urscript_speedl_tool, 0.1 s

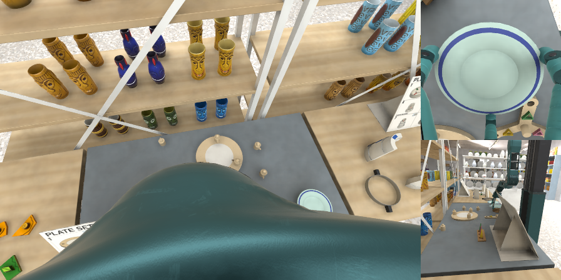R 266 876 81, 0 100 0, -82 0 -58, 142, tips 0 -83 152, 67 39 153, -67 39 153. Base. Camera 934, 0 89 45, 100 0 0

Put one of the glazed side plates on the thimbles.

speedl(in_tool([-0.101, -0.033, -0.114, 0.00, 0.01, -0.72]), a=5)
rq_move(36)
set_thumb([0.000, -0.019, 0.000])
set_index([0.024, 0.007, 0.001])
set_middle([-0.026, 0.002, 0.002])
set_base([0.000, 0.000, 0.00])
